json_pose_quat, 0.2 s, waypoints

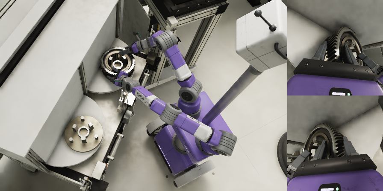R 227 -669 778, 76 -36 -54, -63 -59 -50, 51. L 361 -547 775, 23 -86 -46, -66 -49 57, 51. Camera 725 246 2221, -30 -35 -89, -88 45 12
{"right": {"position": [0.227, -0.669, 0.778], "rotation": [0.045, -0.753, 0.448, -0.480], "gripper": 0.051}, "left": {"position": [0.361, -0.547, 0.775], "rotation": [0.437, 0.817, -0.255, 0.277], "gripper": 0.051}}

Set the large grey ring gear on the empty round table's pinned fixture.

{"right": {"position": [0.227, -0.669, 0.777], "gripper": 0.071}, "left": {"position": [0.361, -0.547, 0.774], "rotation": [0.437, 0.817, -0.255, 0.278], "gripper": 0.069}}
